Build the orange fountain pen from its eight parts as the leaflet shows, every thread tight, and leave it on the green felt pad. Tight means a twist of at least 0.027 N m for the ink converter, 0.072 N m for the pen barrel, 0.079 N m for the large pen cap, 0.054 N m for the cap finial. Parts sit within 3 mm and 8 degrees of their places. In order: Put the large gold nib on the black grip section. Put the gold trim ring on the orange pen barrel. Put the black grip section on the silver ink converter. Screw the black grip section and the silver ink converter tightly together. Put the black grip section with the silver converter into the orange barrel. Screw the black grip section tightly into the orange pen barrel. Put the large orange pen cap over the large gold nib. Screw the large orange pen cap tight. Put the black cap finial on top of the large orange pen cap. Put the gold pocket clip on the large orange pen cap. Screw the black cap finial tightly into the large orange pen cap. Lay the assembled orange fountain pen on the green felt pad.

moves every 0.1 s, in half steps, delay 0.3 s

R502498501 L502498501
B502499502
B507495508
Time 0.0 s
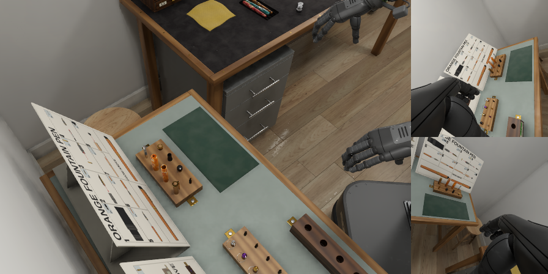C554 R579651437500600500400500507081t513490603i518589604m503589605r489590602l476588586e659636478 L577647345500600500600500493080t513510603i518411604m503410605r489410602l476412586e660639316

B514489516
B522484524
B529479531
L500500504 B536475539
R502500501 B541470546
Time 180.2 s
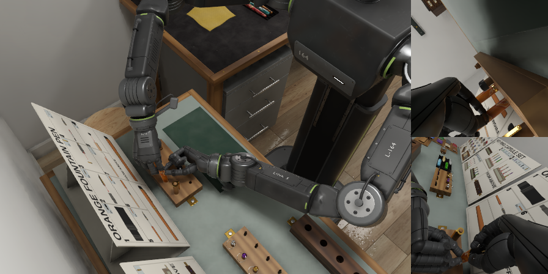C554 R468701374512599503500503400007t512530604i520547605m506550605r492534553l482533549e473636466 L472711376410514459541500409000t513466603i514454605m506463556r491465550l482466545e581678336

R499498497505568503500t504516494r500500498l500500498
Rt505515494i499494498r500500498l500500498
Rt506513495i499495498m499491496r500500498 Lm500501501l500500501
Rt506515494i499494498m499490495r500501498l500500498
hold
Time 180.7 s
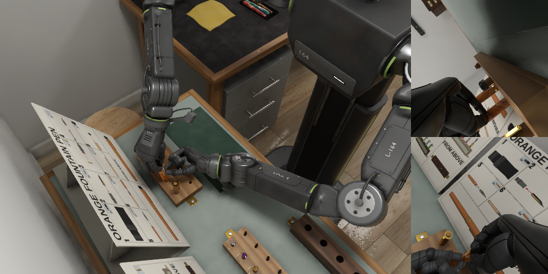C554 R468701374512599502448508415006t510531604i519547605m505550606r492534551l483533546e474625462 L472711376410514459541500409000t513465603i514454605m506463556r491465550l482466545e581678337

hold
R500498500503522499500t506517493r500501499l500501499
R500498500507542499500t506518493i498494497
R501498498509560500500i498493497
R501498498509564500500t505516494i498494497m500492496r499501499l500501500e512490459
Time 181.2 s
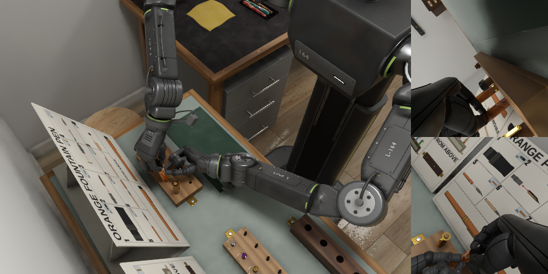C554 R468701374512599502444508418005t511530604i520547605m504549605r492535548l482533544e474625462 L472711376410514459541500409000t513465603i514454605m506464557r491465550l482466546e581678337

R501498498506550501500t505512496i499496499m500494497
Rt506513495m500493496
Rt506515494i499494498m500492496
Rt506517493i498493497m500491495
Rm500490495
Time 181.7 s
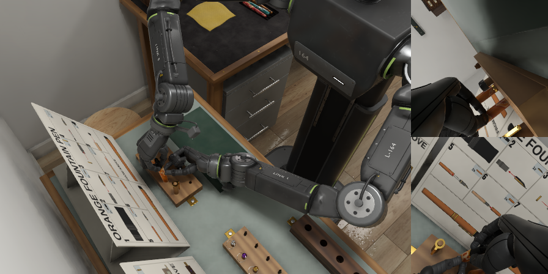C554 R468701374512599502419511442006t511530604i520547605m504550605r491536547l482535543e475624456 L472711376410514459541500409000t513465603i514454605m506464557r491465550l482466546e581678336

hold
R501498498500504500500
R500500500502522501500
R500500500504542500500
R501500498508558502500
R501498498509564500500t503515494i499495498e516496447 L497498494
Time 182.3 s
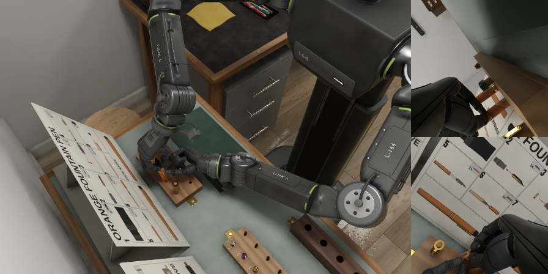C554 R468701374512599502417512445005t513531604i519547605m504550605r491536547l482535543e476623455 L472711376410514459541500409000t513465603i514454605m506464557r491465550l482466546e581678336

R501498498506548501500t500510497i500498499m500491496
Rt497507498 L495498493
R501500503502512501500t496507498 Lt501499500
Rt496509497i500498500m500489495
Rt496511496
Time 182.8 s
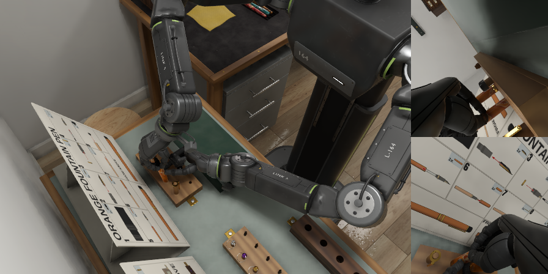C554 R468701374513599502404513475002t517533603i519544604m504551605r491536547l482535543e478623448 L472711376410514459541500409000t513465603i514453605m506464557r491465550l482466546e581678336

R502500501t497513495i499497499m500487494 Lt500498499
Rt497510496m500490496
Rt499503499i500499500m500496499
Rt500499500i500501500m500501500
Rt500498500i500502500m500501500
Rt500498500i500503500m500502500 Lr500500501
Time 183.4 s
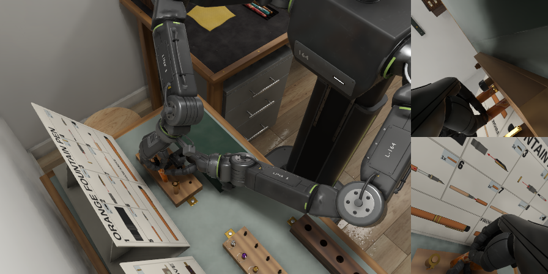C554 R468701374512599502403512480002t516533604i519544604m504551606r491536547l482535543e478623447 L472711376410514460541500409000t513465602i514453605m506464557r491465550l482466546e581678337

Rt499497500i500503500m500502499
Rt499493500i500508500m500506499r500499501l500500501
Rt498490501i500512501m501506500r500500503l500499503
Rt497491501i501512501r500499504
Ri501506501r500499502l501499504
Rr501498503l500500503
Ri500499500r501499503
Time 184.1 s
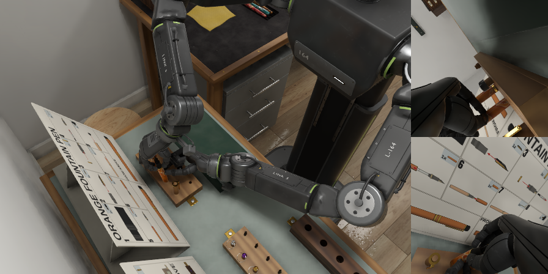C554 R468701374512599502403513480017t515526604i519553604m504557605r491535548l481535544e478623447 L472711376410514459541500409000t513465603i514454605m506464557r491465551l482466546e581678336

Rr500499503
Rr500500503l501499502
R500496500
R497478501
R493452501
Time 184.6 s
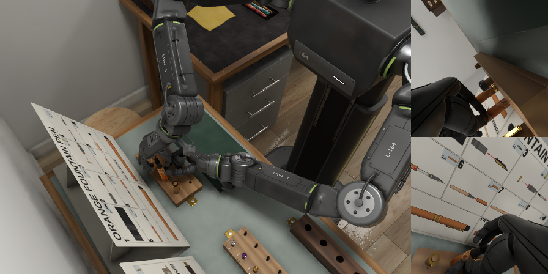C554 R468701374512599502403513480026t513520605i520559605m505559606r492534554l481534548e478623447 L472711376410514459541500409000t513465603i514454605m506464557r491465551l482466546e581678337

R489424503500498500500
R487408506500494500500
R490428510499482502500e500462537
R491458516497468505500
R492488518496458507500
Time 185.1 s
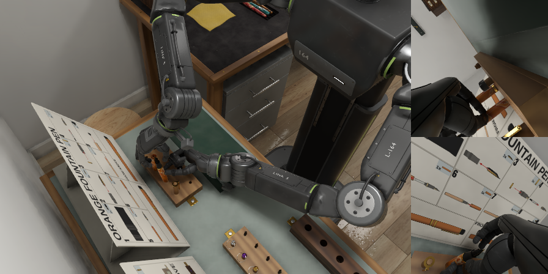C554 R467693374512599502403512480026t513520605i520559605m505559606r492534555l482533550e478620449 L472711376410514459541500409000t513465603i514454605m506464557r491465551l482466546e581678337

R493504521496454507500
R493510524495452509500
R495514525495452509500
R495516525495452509500
R496516523496452507500
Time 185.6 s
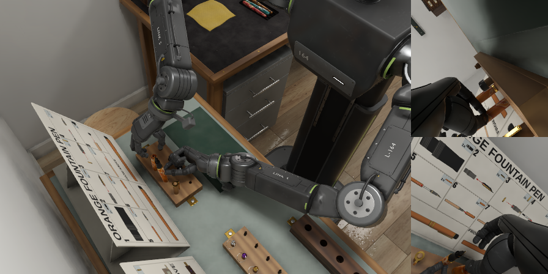C554 R465687377508600502409509458026t513520605i520559605m505559606r492534555l482533550e477616457 L472711376410514459541500409000t513465603i514454605m506464557r491465551l482466546e581678336

R496518519496452507500e493510544
R497522517496456507500
R498542515497468505500
R497560514
R499570511
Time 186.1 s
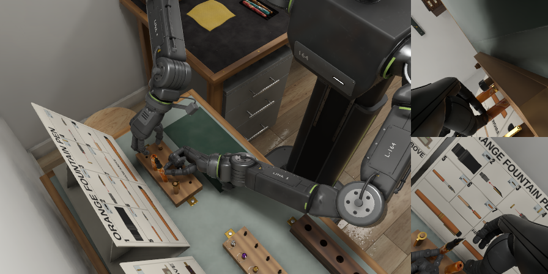C554 R463690382502600501427502431026t513520605i520559605m505559606r492534555l482533550e475618467 L472711376410514459541500409000t513465603i514454605m506464557r491465551l482466546e581678336

R499564506
R501544503
hold
R500510500
hold
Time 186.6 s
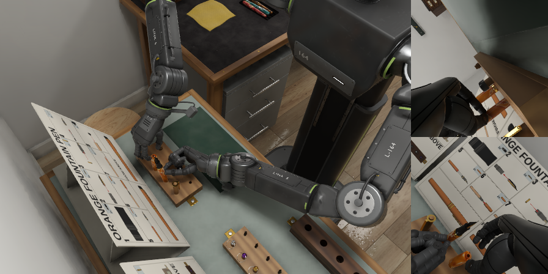C554 R463701384500600500435500424026t513520605i520559605m505559606r492534555l482533550e473624470 L472711376410514459541500409000t513465603i514454605m506464557r491465551l482466546e581678336

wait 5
R501500498
hold
hold
R501510498
R501520498
R503526499
